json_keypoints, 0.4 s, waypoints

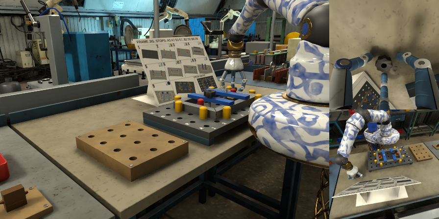R 118 -608 20, 0 0 -100, 23 97 0, 61, tips 0 -38 147, 34 19 147, -33 19 147. Base. Camera 432 638 298, 2 -96 -29, -100 -1 -2
{"arm": {"points": [117.4, -608.4, 139.6, 108.6, -647.6, 19.4, 126.9, -568.4, 19.7], "thumb": [0.0, -38.5, 146.6], "index": [33.7, 19.4, 147.0], "middle": [-33.3, 19.5, 146.9]}, "base": [0.0, 0.0, 0.000]}

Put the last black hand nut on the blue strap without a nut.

{"arm": {"points": [116.6, -609.2, 138.3, 109.9, -639.4, 18.2, 124.0, -578.2, 18.4], "thumb": [0.0, -29.3, 146.6], "index": [25.0, 14.2, 147.0], "middle": [-24.5, 14.3, 146.9]}}
